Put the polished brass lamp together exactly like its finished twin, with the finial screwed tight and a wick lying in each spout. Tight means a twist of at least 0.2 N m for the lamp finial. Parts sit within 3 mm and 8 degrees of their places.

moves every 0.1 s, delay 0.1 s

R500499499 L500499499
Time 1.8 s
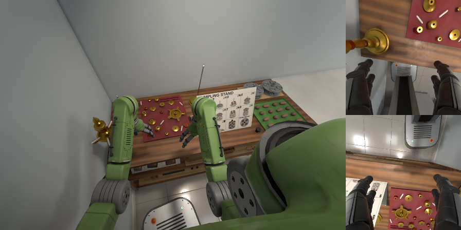C553 R530663336500600500406500465126t518426647i518574647m482574647r482426647e542626264 L455663338500600500594500535126t518574647i518426647m482426647r482574647e452627265 E479552

R500503497t500506500i500494500m500494500r500506500 L503500502500501500500
R501510495t500512500i500489500m500489500r500511500 L508502507501502500500
R501520491t500511500i500489500m500489500r500511500 L515504514502503501500e506495510
R500528487t500509499i500489499m500489499r500510499e503512483 L522504523503504501500e509491514
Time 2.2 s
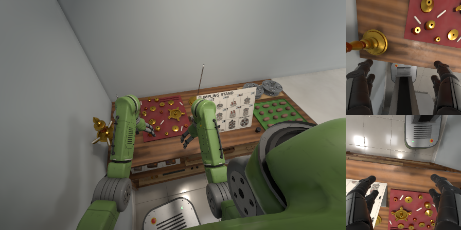C553 R531666335500600500406500465114t518435647i518565647m482565647r482435647e542627263 L457663340500600501594500533126t518574647i518426647m482426647r482574647e452627267 E479552

R500499499t500506500i500489500m500489500r500511500e500500501 L500499499500500500500e500500501
Rt500505500i500489500m500489500r500511500
R499489503t500505500i500488500m500488500r500512500
Rt500507500i500489500m500489500r500511500
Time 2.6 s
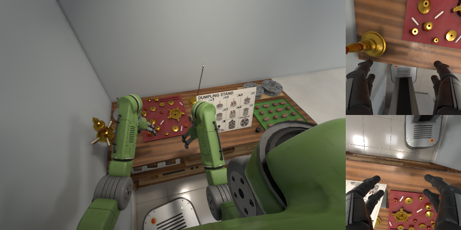C553 R530667334500600500406500465093t518443647i518552647m482552647r482448647e542629262 L458664341499600501595500533126t518574647i518426647m482426647r482574647e453626268 E479552

Rt500508500i500489500m500489500r500511500
Rt500508500i500488500m500488500r500512500
Rt500509500i500488500m500488500r500512500
Rt500509500i500488500m500488500r500512500
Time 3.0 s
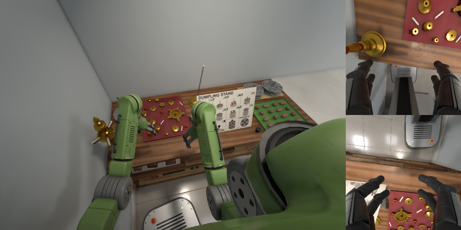C553 R531667334500600500406500465069t518453647i518538647m482538647r482461647e542629262 L458664341499600501595500533126t518574647i518426647m482426647r482574647e453626268 E479552

Rt500509500i500488500m500488500r500512500
Rt500511500i500495500m500495500r500507500
Rt500512500i500494500m500494500r500506500
Rt500512500i500496500m500496500r500504500
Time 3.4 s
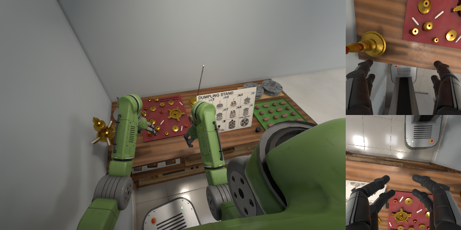C553 R531667334500600500406500465046t518465647i518527647m482527647r482473647e542629262 L458663341499600501594500533126t518574647i518426647m482426647r482574647e453626268 E479552

Rt500503499i500493498m500493498r500507498
Rt500512496i500479493m500479493r500521493
R496500498t500504500i500499500m500499500r500500501 L502500501501501500500
R489501495t500509499i500492498m500492498r500508498 L507500506501502500500
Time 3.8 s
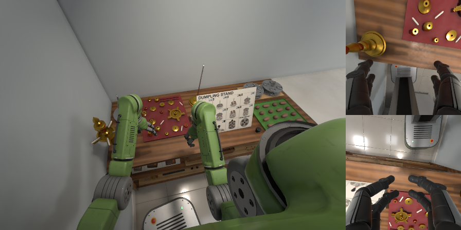C553 R531667334500600500406500465020t518478645i518514643m482514643r482486643e542629262 L458664341499600501595500533126t518574647i518426647m482426647r482574647e453626268 E479552

R481503491t500498502i500510503m500510503r500490503 L515500514503503501500e507494509
R472507486e500502498 L522500523505504502500e510493514
R467514478i500508502m500508502r500492502 L527497532507505502500
R466524469 L531493542509505502500
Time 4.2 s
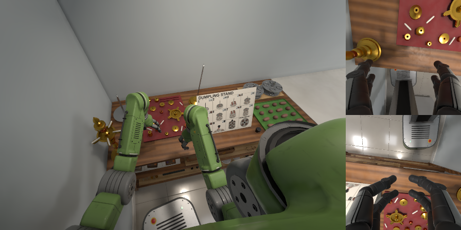C553 R521669330501600500406500465027t518478646i518521646m482521646r482479646e542630261 L465664349498600505596501528126t518574647i518426647m482426647r482574647e456624272 E479552

R472532463 L531488549512505502500
R484539459 L529484552514504502500
R497543456 L525480553515503502500
R508542455 L521477553515503502500
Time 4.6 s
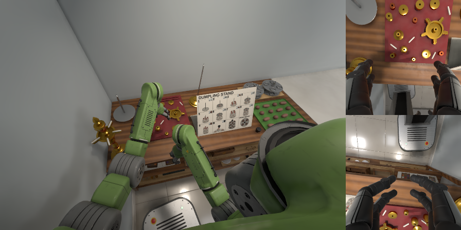C553 R512683315501600500406501465029t518477647i518523646m482523646r482477647e547637251 L477659370495598520598501522126t518574647i518426647m482426647r482574647e463618283 E479552

R516540455 L517477550514505502500
R522537456 L514479544512506502500
R525533459 L511484535509506501500
R524526464 L507488525507506500500
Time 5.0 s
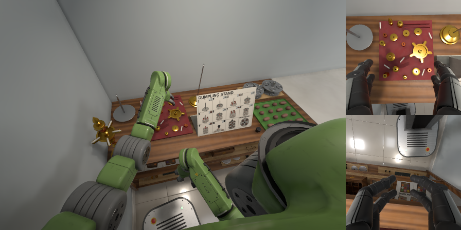C553 R519700297500600500406500465029t518477647i518523646m482523646r482477647e559637234 L484650391493593536599501515126t518574647i518426647m482426647r482574647e468606294 E479552

R520518471 L503493515505504500500
R515512478 L500496506503502500500
R510507486 L500499500
R504503493
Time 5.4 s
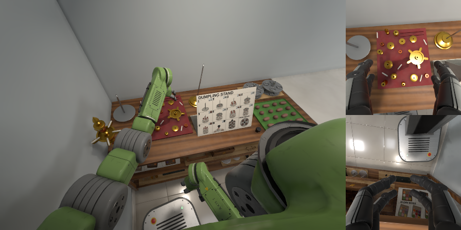C553 R527707286500600500406500465029t518477647i518523646m482523646r482477647e565632222 L486648397495591541599501511126t518574647i518426647m482426647r482574647e469601298 E479552

hold
hold
R500499499
hold
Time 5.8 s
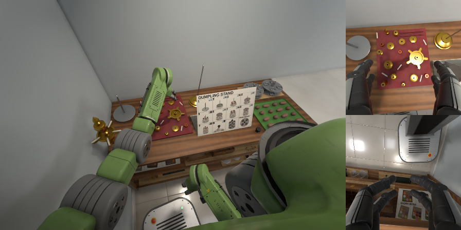C553 R528708285500600500406500465029t518477647i518523646m482523646r482477647e566631220 L486648397495591541599501510126t518574647i518426647m482426647r482574647e469601297 E479552

hold
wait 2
R499500498 L498498498
L498498497
R499499498
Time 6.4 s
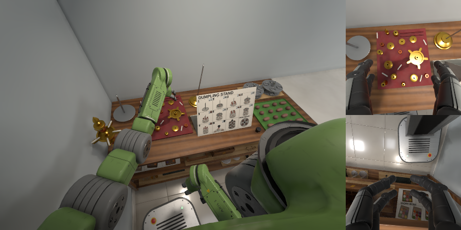C553 R528708285500600500406500465029t518477647i518523646m482523646r482477647e566631220 L486648397495591541599501510126t518574647i518426647m482426647r482574647e469602297 E479552

hold
hold
hold
L498500500501500500500
L493501503503498502500
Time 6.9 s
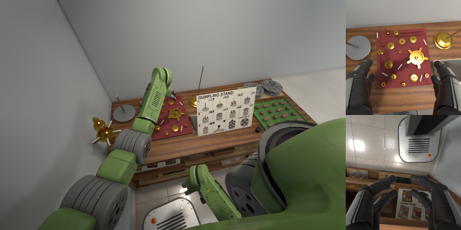C553 R528708285500600500406500465029t518477647i518523646m482523646r482477647e566631220 L486648397495591542599501510126t518574647i518426647m482426647r482574647e469602297 E479552

L486502506506496505500
L480502510510494508500
L474502513514492511500
L470499516518492513500e499512489
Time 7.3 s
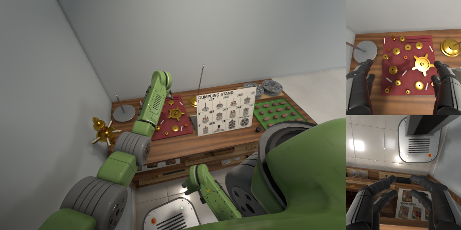C553 R528708285500600500406500465029t518477647i518523646m482523646r482477647e566631220 L479649401485585550598507517126t518574647i518426647m482426647r482574647e468604296 E479552

L470495517522493514500
L473489517526495514500
L480486515528499515500
L490481514530504515500
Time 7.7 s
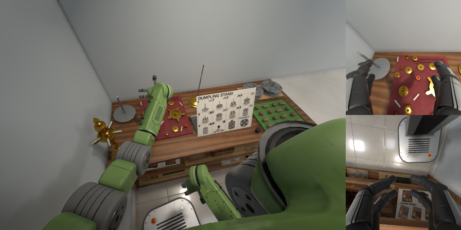C553 R528709285500600500406500465029t518477647i518523646m482523646r482477647e566631220 L467647409465561571594518530126t518574647i518426647m482426647r482574647e468612291 E479552

L503479510530510513500
L515480506528515511500
L524482502525519508500
L531488498520523504500
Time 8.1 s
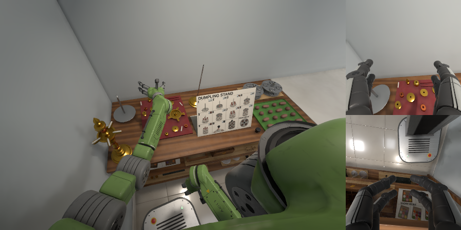C553 R528709285500600500406500465029t518477647i518523646m482523646r482477647e566631220 L470638415471522593594523524126t518574647i518426647m482426647r482574647e466623283 E479552

L532496495514526501500
L526501494508526498500
L518504493503524495500
L511507492498521493500
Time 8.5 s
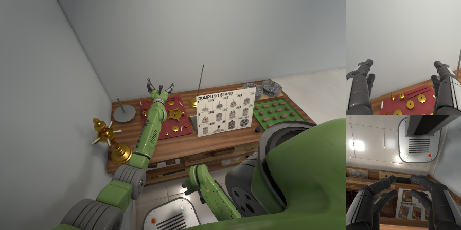C553 R528709285500600500406500465029t518477647i518523646m482523646r482477647e566631220 L483636414505507600598520494126t518574647i518426647m482426647r482574647e462629276 E479552

L507512489494519493500
L504516484490518493500e488425510
L506522476486520493500e486452501
Re500501500 L507529472483519493500e485503487
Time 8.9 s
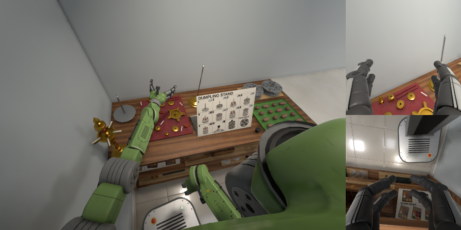C553 R528709285500600500406500465029t518477647i518523646m482523646r482477647e566631220 L486639412524509597596513475126t518574647i518426647m482426647r482574647e459614278 E479552

L504530475482515495500e488514487
L498527479483510497500e490511491
L495517487489505499500
hold
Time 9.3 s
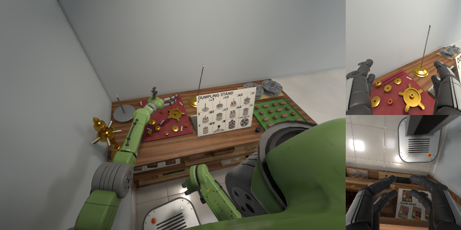C553 R528708285500600500406500465029t518477647i518523646m482523646r482477647e566630221 L488649404541525588590501457126t518574647i518426647m482426647r482574647e455614275 E479552

hold
L500499499
hold
hold
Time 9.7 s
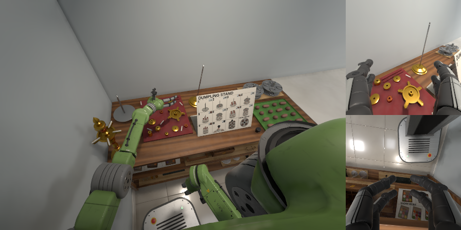C553 R528708285500600500406500465029t518477647i518523646m482523646r482477647e566630220 L488650404542526587590500456126t518574647i518426647m482426647r482574647e454614275 E479552

hold
hold
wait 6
L497498492497501501500t500498500i500502500m500502500r500498500
L494497484495503502500t500493500i500507500m500507500r500493500e496495489
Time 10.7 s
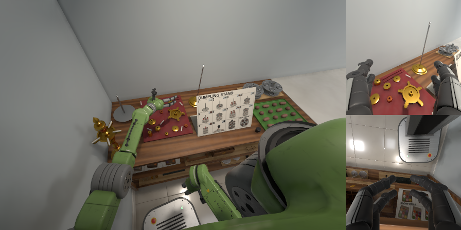C553 R528708285500600500406500465029t518477647i518523646m482523646r482477647e566630221 L488650404542526587590500457126t518574647i518426647m482426647r482574647e454614275 E479552

L490495473494504503500t500488500i500512500m500512500r500488500
Re500501500 L488495464493505503500t500489500i500511500m500511500r500489500e492498471
L485494454495506503500t500491500i500511500m500511500r500489500e491505461
Re500501500 L483494446497507502500t500494500i500511500m500511500r500489500e491507453
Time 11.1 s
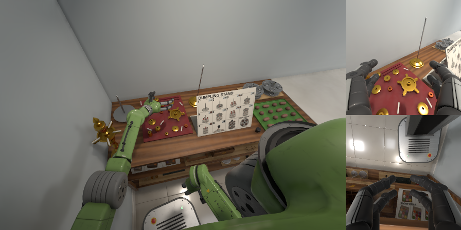C553 R528709285500600500406500465029t518477647i518523646m482523646r482477647e566630220 L484649394545535582588500452109t518562647i518438647m482438647r482562647e452612266 E479552

L483495441501506499500t500496500i500511500m500511500r500489500e493511446
L485496439504504497500t500495500i500511500m500511500r500489500e495515442
L486498438506502496500t500493500i500511497m500511497r500489497e499516438
Re501501500 L488499438508501495500t500492499i500511492m500511492r500489492e502514437
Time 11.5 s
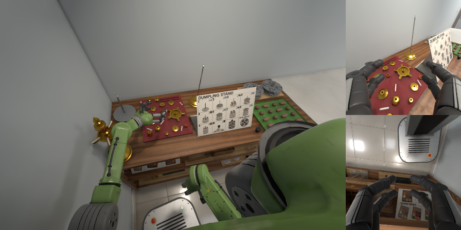C553 R528708285500600500406500465029t518477647i518523646m482523646r482477647e566630221 L478647370550535579584500446089t518555647i518450647m482450647r482550647e449616244 E479552

Re502500500 L491501439508498495500t500491500i500512487m500512487r500488487e505515435
Re502500500 L493503441507496495500t500491496i500505493m500505493r500495493e508516435
Re501499500 L495505448504495497500t500491493i500504493m500504493r500496493e508512441
Re500498500 L497505457501494499500t500491490e506506450
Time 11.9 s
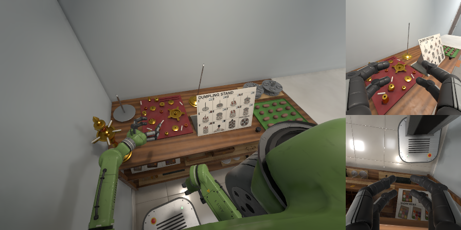C553 R528707285500600500406500465029t518477647i518523646m482523646r482477647e567630221 L473646346550525583586500449063t518544646i518465636m482465636r482535636e451621218 E479552

Re500498500 L499504469499494500500t500495493e502502463
L500503480498495501500t500496494e500499475
L500502490t500497497i500501500m500501500r500499500e499500488
Lt500498502i500505499m500505499r500495499
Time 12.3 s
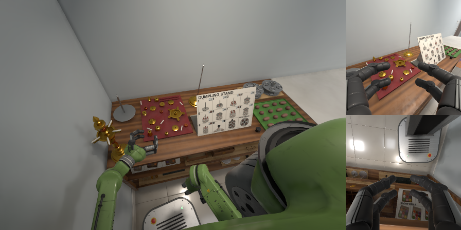C553 R528707285500600500406500465029t518477647i518523646m482523646r482477647e566630221 L472648332542526587590500456053t518535636i518467633m482467633r482533633e452622202 E479552

Lt500501501i500499500m500499500r500501500
Lt500500499i500501500m500501500r500499500
Lt500499496i500498500m500498500r500502500
Lt500499497
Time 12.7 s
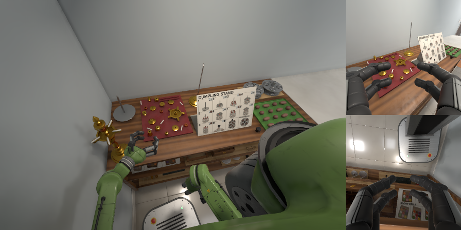C553 R528707285500600500406500465029t518477647i518523646m482523646r482477647e566629221 L472648331542526587590500457050t518533633i518468632m482468632r482532632e452622200 E479552

L500501501
L501501501m500499500r500501500
L501501501
hold
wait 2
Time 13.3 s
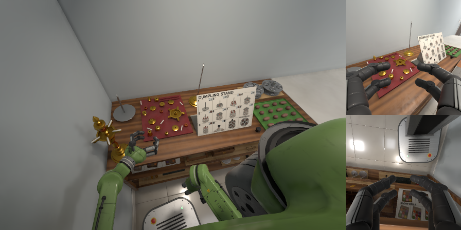C553 R528707285500600500406500465029t518477647i518523646m482523646r482477647e566629221 L472648331542526587590500456050t518533632i518467632m482467632r482533632e452622200 E479552

B500497496
B502490483
B504479465
B505469448
B505463438
